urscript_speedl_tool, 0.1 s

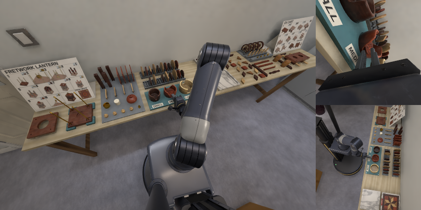R 115 638 483, -30 32 90, -10 -95 31, 16. Base. Head -12 57. Camera 1486, 0 84 54, 100 0 0

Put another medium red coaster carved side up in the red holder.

speedl(in_tool([0.000, 0.000, 0.000, 0.00, 0.00, 0.00]), a=5)
rq_move(218)
set_base([0.000, 0.000, 0.00])
set_head([0.00, 0.00])
